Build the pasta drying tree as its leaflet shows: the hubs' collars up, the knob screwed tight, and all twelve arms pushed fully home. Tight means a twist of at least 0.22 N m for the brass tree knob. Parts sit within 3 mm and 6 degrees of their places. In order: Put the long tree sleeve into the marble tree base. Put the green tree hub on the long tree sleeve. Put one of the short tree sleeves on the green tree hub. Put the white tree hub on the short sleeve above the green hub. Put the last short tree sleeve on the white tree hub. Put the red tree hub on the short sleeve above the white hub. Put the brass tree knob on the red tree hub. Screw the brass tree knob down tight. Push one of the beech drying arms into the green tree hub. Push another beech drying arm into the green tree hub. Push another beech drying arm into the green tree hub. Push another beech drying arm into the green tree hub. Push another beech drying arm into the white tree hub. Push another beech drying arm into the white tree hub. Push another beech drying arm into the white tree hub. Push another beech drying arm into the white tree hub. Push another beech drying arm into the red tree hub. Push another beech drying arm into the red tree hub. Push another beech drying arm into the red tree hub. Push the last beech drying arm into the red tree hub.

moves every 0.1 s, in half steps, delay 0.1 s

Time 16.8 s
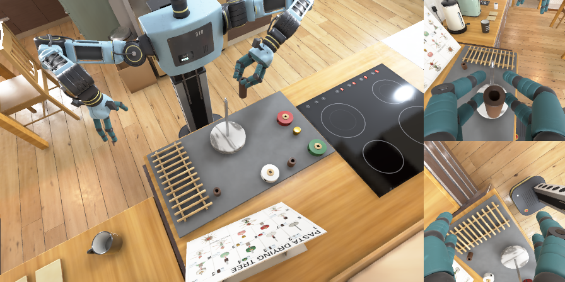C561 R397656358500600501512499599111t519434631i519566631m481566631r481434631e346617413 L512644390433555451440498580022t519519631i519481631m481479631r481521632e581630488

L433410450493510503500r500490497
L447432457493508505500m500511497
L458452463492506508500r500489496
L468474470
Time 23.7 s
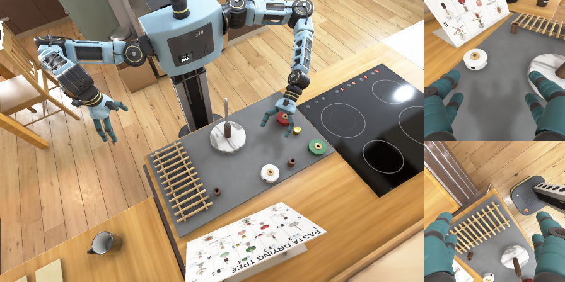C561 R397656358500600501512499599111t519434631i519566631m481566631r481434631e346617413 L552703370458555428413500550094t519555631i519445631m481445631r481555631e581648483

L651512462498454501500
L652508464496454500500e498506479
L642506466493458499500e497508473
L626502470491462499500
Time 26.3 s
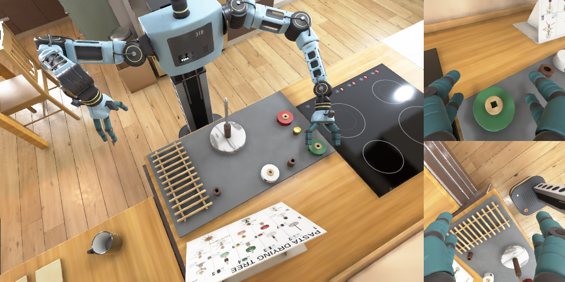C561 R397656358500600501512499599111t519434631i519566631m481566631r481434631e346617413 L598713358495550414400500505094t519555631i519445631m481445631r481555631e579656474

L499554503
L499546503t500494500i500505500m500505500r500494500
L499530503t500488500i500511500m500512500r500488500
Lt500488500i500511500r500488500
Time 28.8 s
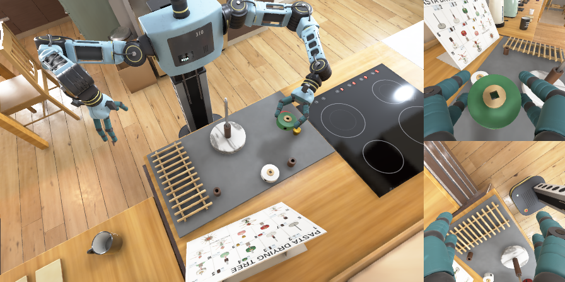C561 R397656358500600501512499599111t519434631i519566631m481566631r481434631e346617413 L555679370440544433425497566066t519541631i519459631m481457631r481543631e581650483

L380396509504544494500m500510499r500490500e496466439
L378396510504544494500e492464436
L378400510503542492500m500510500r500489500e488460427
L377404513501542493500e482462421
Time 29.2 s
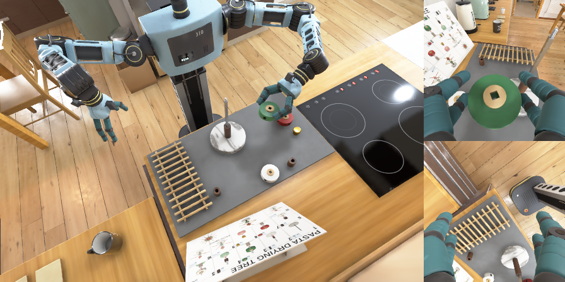C561 R397656358500600501512499599111t519434631i519566631m481566631r481434631e346617413 L533660371426548453446497584066t519541631i519459631m481457631r481544631e580644471

L376408515501544493500m500511500r500488500e475460415
L380418518500544496500
L389436521499542498500r500488500
L407456522496538500500m500512500r500487499
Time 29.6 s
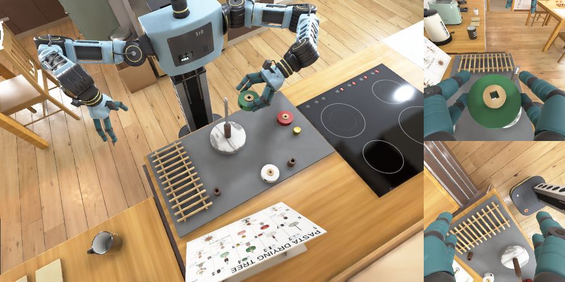C561 R397656358500600501512499599111t519434631i519566631m481566631r481434631e346617413 L515647373419551470464498593066t519541631i519459631m481457631r481543631e577639461

L425472523496532502500
L443488520497526503500m500513500
L457504516497520503500r500487499
L471510512499514503500m500514500r500487499
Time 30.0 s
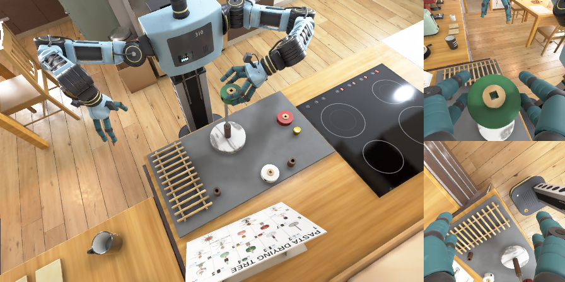C561 R397656358500600501512499599111t519434631i519566631m481566631r481434631e346617413 L501642376415551486483500599066t519541631i519459631m481456631r481542631e574637453

Lm500515500
Lr500486499
Lm500516499
hold
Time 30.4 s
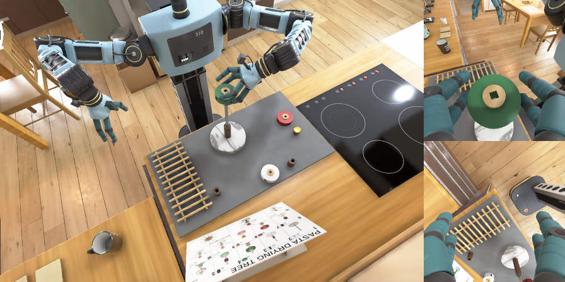C561 R397656358500600501512499599111t519434631i519566631m481566631r481434631e346617413 L497643378414550491489500599066t519541631i519459631m481457631r481543631e572638451

Lm500516499r500485499
hold
Lm500517499
hold
L502500504m500518498r500484499
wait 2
Lm500518498r500483499
L500500504499500498500m500518498
L500504504500500496500m500519498
L498510505500500494500r500482499
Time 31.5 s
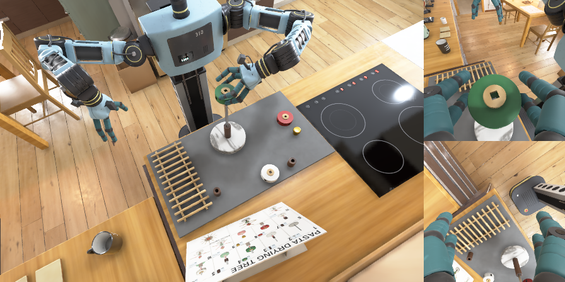C561 R397656358500600501512499599111t519434631i519566631m481566631r481434631e346617413 L497643378414551491489500599066t519541631i519459631m481458631r481543631e572639451

L498522505500500494500r500481498
L500532504
L502540504m500519498
L502540504r500480498
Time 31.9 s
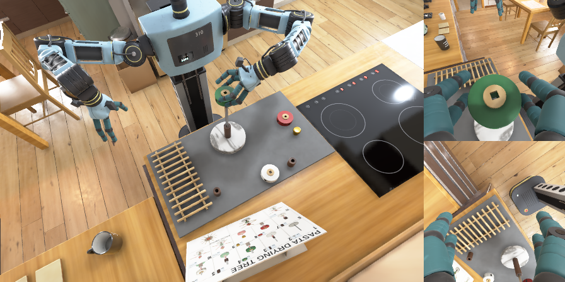C561 R397656358500600501512499599111t519434631i519566631m481566631r481434631e346617413 L497647378416553491489500599066t519541631i519459631m481458631r481543631e573639451

L502540504m500520498e504514505
L500534504e503510503
L500522504r500479498e503506501
Le497502499
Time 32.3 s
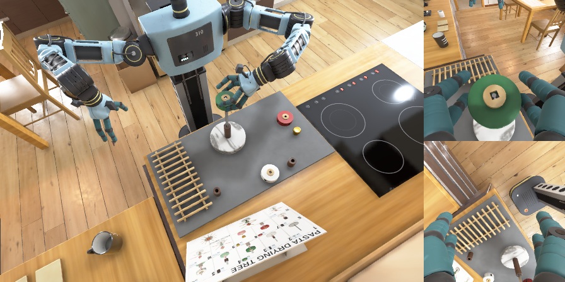C561 R397656358500600501512499599111t519434631i519566631m481566631r481434631e346617413 L497654378416553490489501599066t519541631i519459631m481458631r481543631e573642452

L502504504m500521498
hold
Lm500521497r500478497
Lm500522497
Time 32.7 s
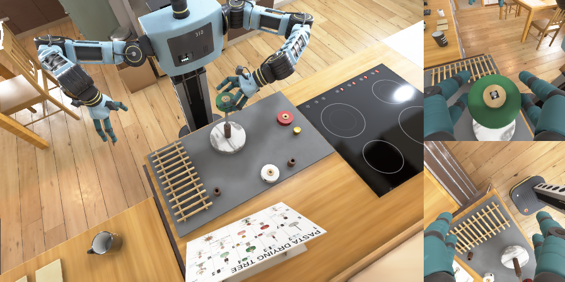C561 R397656358500600501512499599111t519434631i519566631m481566631r481434631e346617413 L497655378416553491489500599066t519541631i519459631m481458631r481543631e573642452

L502516504
L502536504r500478497
L502560504r500477497
L502576504m500523497
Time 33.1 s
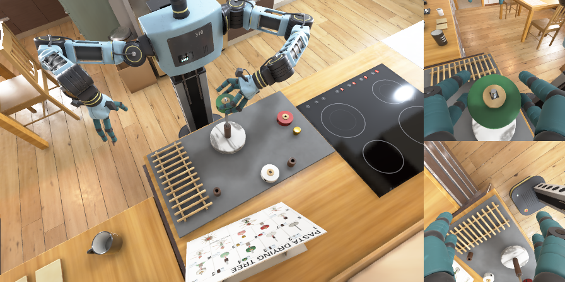C561 R397656358500600501512499599111t519434631i519566631m481566631r481434631e346617413 L497659378416553491489500599066t519541631i519459631m481457631r481542631e573644452

L502588504
L500592504500498500500e500534506
L500594504m500524497e500530506
L502594504r500476497e498532505
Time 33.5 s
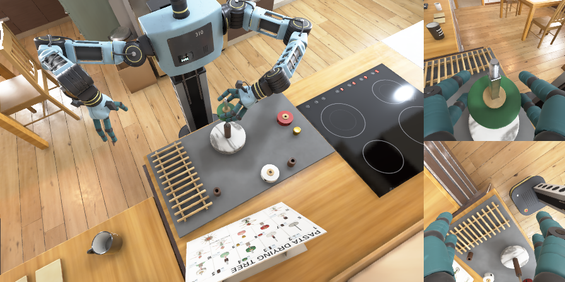C561 R397656358500600501512499599111t519434631i519566631m481566631r481434631e346617413 L497674378416553490489500599066t519541631i519459631m481457631r481542631e574650454

L502592504
L502586504
L500574504m500525497
L502558504t500504500i500496500m500521498r500479498
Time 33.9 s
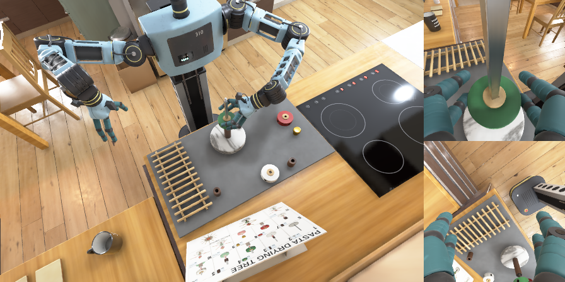C561 R397656358500600501512499599111t519434631i519566631m481566631r481434631e346617413 L497689378416553490488500599066t519541631i519459631m481457631r481542631e573656454

L502534504t500516500i500484500m500509502r500492502
Lt500519501i500478500m500499505r500501505
Lm500495505r500506505
Lt500510499m500491503r500509503
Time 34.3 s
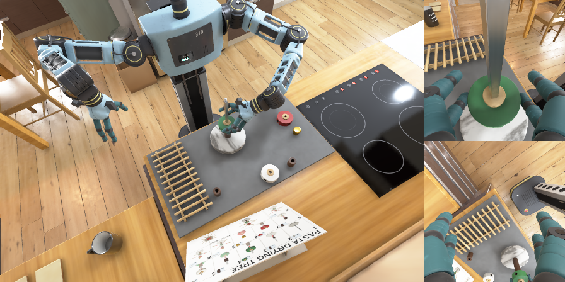C561 R397656358500600501512499599111t519434631i519566631m481566631r481434631e346617413 L497693378416553490488500599102t519559632i519441632m481455635r481545635e572658454

Lm500488500r500513499
Lm500486496r500514496
Lt500501500m500488496r500512496
Lm500492496
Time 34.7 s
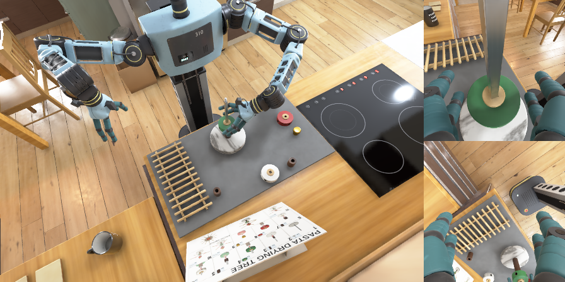C561 R397656358500600501512499599111t519434631i519566631m481566631r481434631e346617413 L497693378416553490488500599111t519564631i519437631m481443634r481557634e572658454

hold
Lm500498499r500502499
L508498503
L528496505
L557494506500498500500
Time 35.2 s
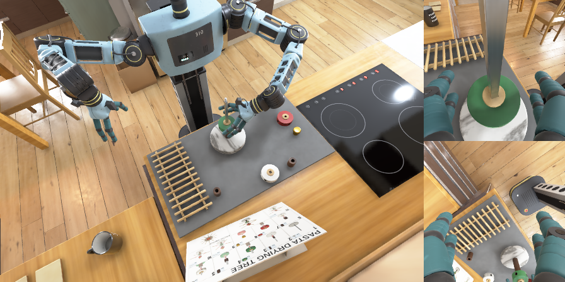C561 R397656358500600501512499599111t519434631i519566631m481566631r481434631e346617413 L497693378416553490488500599111t519564631i519437631m481437631r481563631e573658454

L591490505501494497500
L612490498503484497500
L620492486504474494500
L611496470505460491500t500490500i500509500m500509500r500491500e517476530
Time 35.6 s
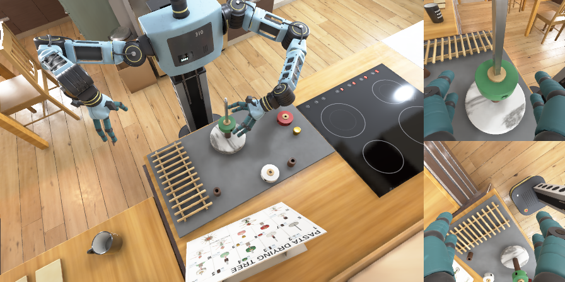C561 R397656358500600501512499599111t519434631i519566631m481566631r481434631e346617413 L509692378417554487485500599111t519564631i519437631m481436631r481563631e575657459

L590500451508448488500t500488500i500511500m500512500r500488500
L577508435507436491500t500489500i500511500m500511500r500489500
L576520422505428496500t500489500i500510500m500511500r500490500
L588530419497424503500t500488500i500511500m500511500r500489500
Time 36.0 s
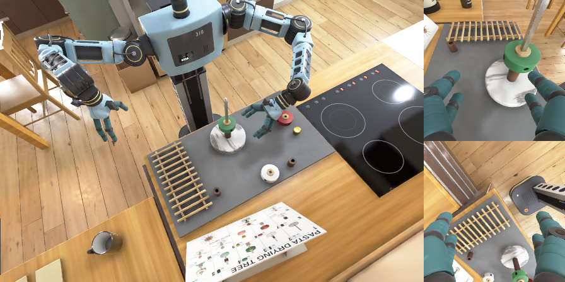C561 R397656358500600501512499599111t519434631i519566631m481566631r481434631e346617413 L526692371425559469460497592090t519553631i519446632m481446631r481553632e577653463

L602538422487428510500t500489500i500511500m500511500r500489500
L613540428479432513500t500489500i500510500m500511500r500489500
L621532431480432509500t500496500i500510500m500511500r500489500
L618524435486434504500t500495500i500504500m500504500r500496500
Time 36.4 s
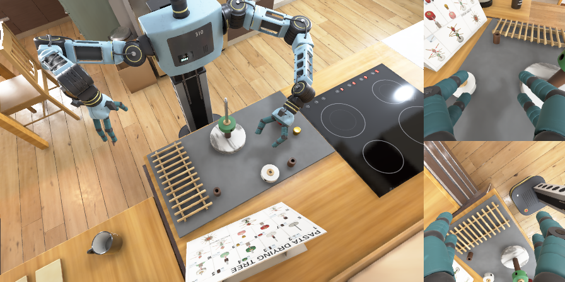C561 R397656358500600501512499599111t519434631i519566631m481566631r481434631e346617413 L541697357441554440428498569066t519540631i519458632m481458631r481542632e577656466

L603514441492438501500t500497500i500504500m500505500r500496500e498490486
L583510450496448500500t500498499i500502499m500503499r500497499e498482479
L563512460499458498500t500492499i500514498m500514498r500486498e496480476
L548516471499468498500t500498499i500503499m500503499r500497499
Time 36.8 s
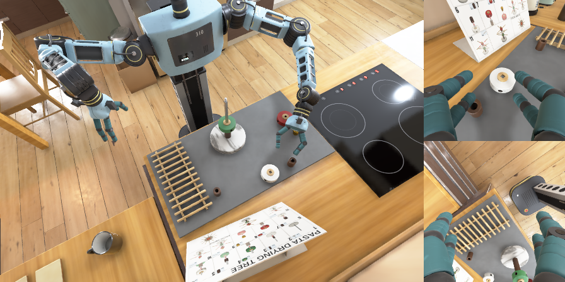C561 R397656358500600501512499599111t519434631i519566631m481566631r481434631e346617413 L561701345466549420408499538055t519535631i519464631m481465631r481535631e577656464

L534524479499476498500t500500501i500501500m500499500r500501500
L523526488499484498500t500503501
L510518493
hold
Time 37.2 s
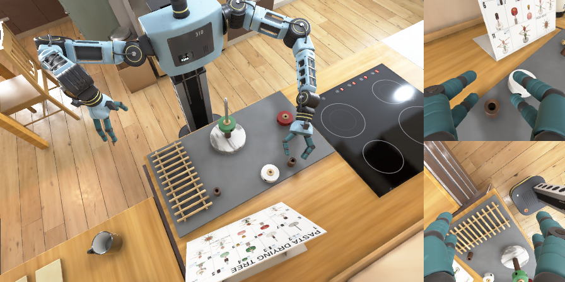C561 R397656358500600501512499599111t519434631i519566631m481566631r481434631e346617413 L566704342476550416404500527050t519533631i519467631m481468631r481533631e576656461

Li500499500
hold
hold
hold
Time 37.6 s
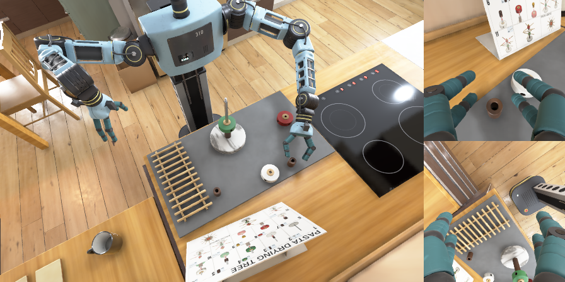C561 R397656358500600501512499599111t519434631i519566631m481566631r481434631e346617413 L567706341478550416403500525052t519534631i519466631m481466631r481534631e576656461

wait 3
L498516501
L498536501500498500500
L496554502
L499562503
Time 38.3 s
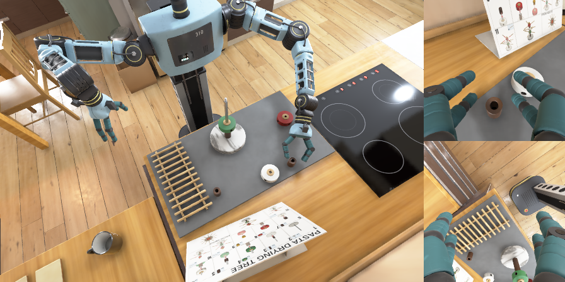C561 R397656358500600501512499599111t519434631i519566631m481566631r481434631e346617413 L567709341479550416403500525052t519534631i519466631m481466631r481534631e575657460

L499558503
L499546503t500494499i500506500m500506500r500494500
L499530503t500488499i500512500m500512500r500488500
L499516503500500500500t500488500i500512500m500512500r500488500
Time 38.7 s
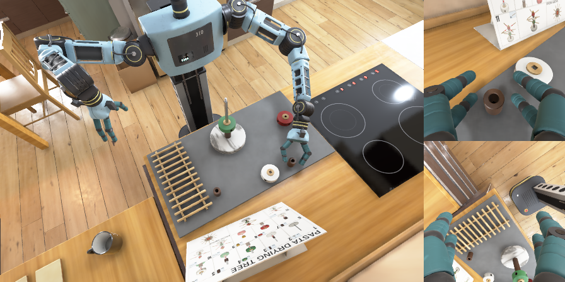C561 R397656358500600501512499599111t519434631i519566631m481566631r481434631e346617413 L567718341479550416403500525047t519531631i519468631m481468631r481532631e573664459

Lt500495500i500505500m500505500r500495500
Lt500493498i500511497m500511497r500489497
Lt500485494i500523491m500524491r500476491
Lt500477490i500535483m500535483r500465483
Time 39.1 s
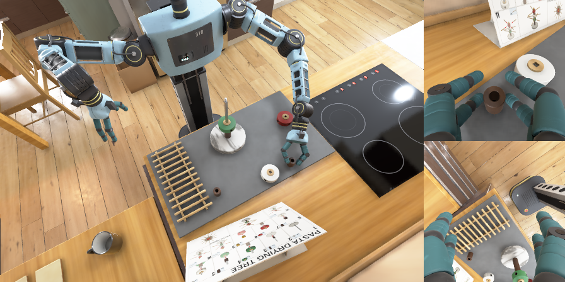C561 R397656358500600501512499599111t519434631i519566631m481566631r481434631e346617413 L567719341479550416403500525018t519518629i519484629m481479630r481521630e572665459

Lt500480491i500530483m500536481r500465481
Lt500492497i500514493m500532485r500469485
L500496504t500511506i500483508m500502501r500499501
L498480505500502500500
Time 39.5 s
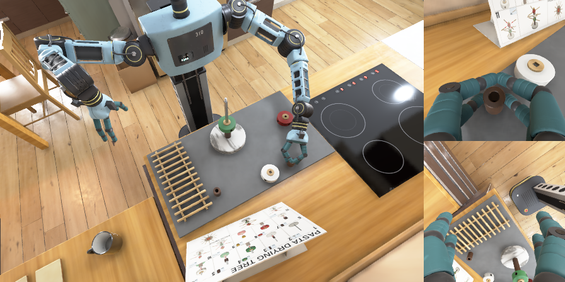C561 R397656358500600501512499599111t519434631i519566631m481566631r481434631e346617413 L567719341479550416403500525000t519509626i519497624m481479630r481520630e572665459

L494458507500504500500
L478428516500512500500m500504500r500496501
L461406525500520500500m500505499r500495500
L440392538500530500500
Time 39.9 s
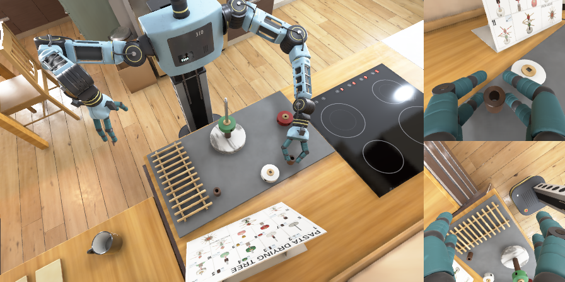C561 R397656358500600501512499599111t519434631i519566631m481566631r481434631e346617413 L565712342476550417404500528021t519519631i519482631m481478632r481522632e574662460

L424392547501540502500m500506499r500494499
L412394555501546502500r500494498e517464530
L407398557501548502500m500507498r500493498e514466527
L404398556499546503500m500508498
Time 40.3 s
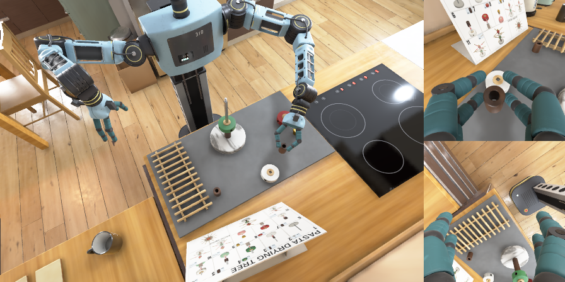C561 R397656358500600501512499599111t519434631i519566631m481566631r481434631e346617413 L550693350457550425413500550022t519519631i519481631m481478632r481521632e578653467

L404398556499542503500r500493498
L403396554499538503500m500509497r500492497
L405394553499534503500
L406392551499528503500m500510497
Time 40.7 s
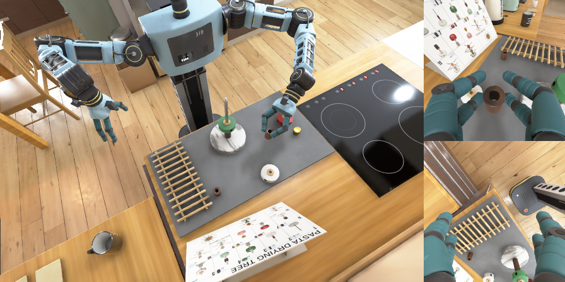C561 R397656358500600501512499599111t519434631i519566631m481566631r481434631e346617413 L535677359442549435426500567022t519519631i519481631m481478632r481521632e580648470

L409388547499524503500m500510497r500491497
Re501500497 L408386545499520503500e500456496
L408386545499518503500r500490497
L408388545499516503500m500511496
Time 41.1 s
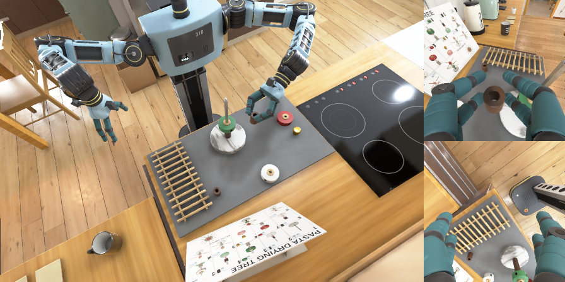C561 R397656358500600501512499599111t519434631i519566631m481566631r481434631e346617413 L522661365435548441433499574022t519519631i519481631m481479632r481521631e580643470

L409394547498516501500r500489497
L417408544500516500500m500512496
L427426538500516500500
L440446532501514497500m500512496r500488496
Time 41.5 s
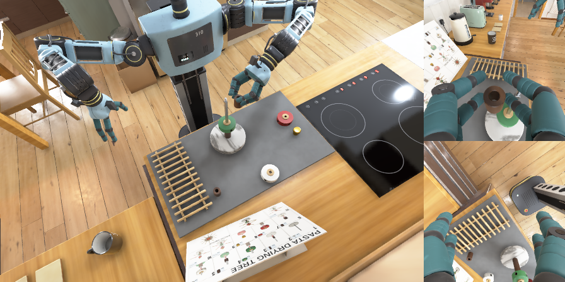C561 R397656358500600501512499599111t519434631i519566631m481566631r481434631e346617413 L507644372430548447439499579022t519519631i519481631m481479631r481521632e579636468

L449462528501512497500m500513496
L460482523501510497500r500487496
L469496520501508497500
L480504515m500514495r500487496
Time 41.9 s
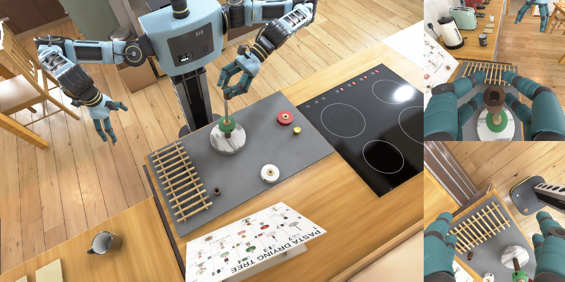C561 R397656358500600501512499599111t519434631i519566631m481566631r481434631e346617413 L499639376428550452445500583022t519519631i519481631m481479631r481521631e578633465

L491504508500504500500r500486496
hold
Lm500515495
Lr500485495
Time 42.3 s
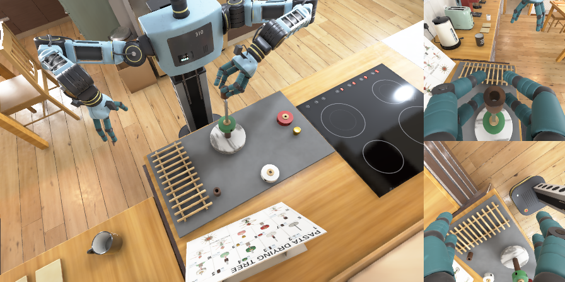C561 R397656358500600501512499599111t519434631i519566631m481566631r481434631e346617413 L497640377427550454446500584022t519519631i519481631m481479631r481521631e578633464

hold
L500500504m500516495r500484495
L502506504499500498500
L502514504
L502526504r500483495e502504504
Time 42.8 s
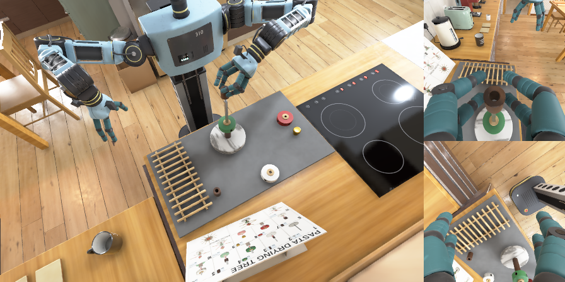C561 R397656358500600501512499599111t519434631i519566631m481566631r481434631e346617413 L497641377427550454446500584022t519519631i519481631m481479631r481521631e578633464

L502534504m500517494r500483494e502506506
L502540504
L502544504m500518494r500483494
L500550504
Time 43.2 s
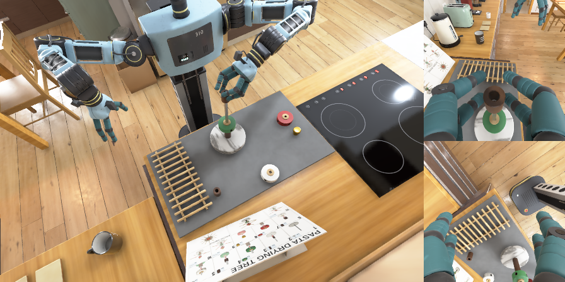C561 R397656358500600501512499599111t519434631i519566631m481566631r481434631e346617413 L497647377427550454446500584022t519519631i519481631m481479631r481521631e578634466

L500560504r500482494
L499574503m500519494
L502590504m500519493
L501600502r500481493
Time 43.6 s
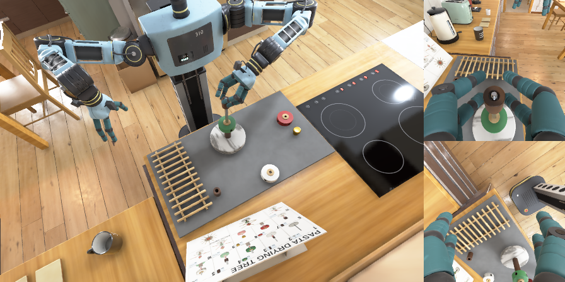C561 R397656358500600501512499599111t519434631i519566631m481566631r481434631e346617413 L497658377427550454447500584022t519519631i519481631m481479632r481521631e579639466

L502602504m500520493
L500602504e501530502
L500594504e497530499
L500578504m500521492
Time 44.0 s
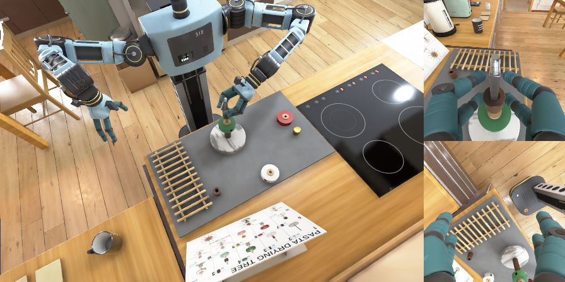C561 R397656358500600501512499599111t519434631i519566631m481566631r481434631e346617413 L497673377427550454447500585022t519519631i519481631m481479632r481521631e579644467

L500556504t500510500i500491500m500511494r500490495
Lt500521500i500479500m500497498r500504498
L501512502t500522500i500478500m500491498r500510498
Lm500488499r500513499
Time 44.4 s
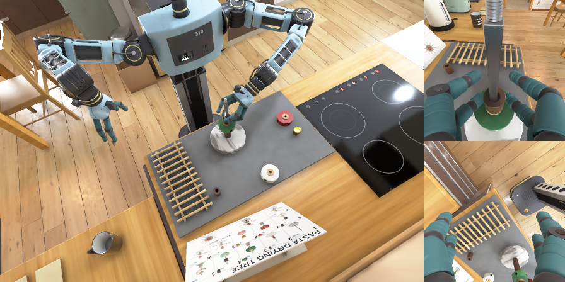C561 R397656358500600501512499599111t519434631i519566631m481566631r481434631e346616413 L497682377427550454447500585054t519536632i519466632m481477630r481524630e579648467

Lm500485500r500515500
Lm500486501r500514501
Lm500489502
Lm500493501r500506501
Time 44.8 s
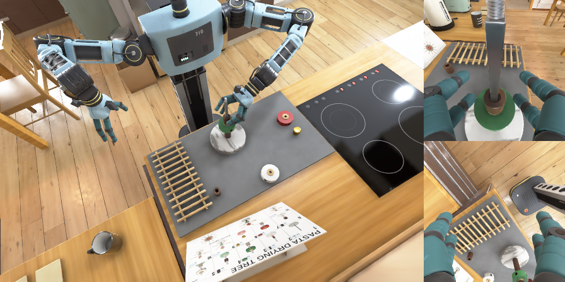C561 R397656358500600501512499599111t519434631i519566631m481566631r481434631e346616413 L497682377427550454446500584068t519542631i519458631m481463630r481538630e579648467

hold
hold
L522496517
L547492530502498499500t500506500i500493500m500494500r500506500
L578490541503496497500t500513500i500487500m500487500r500513500
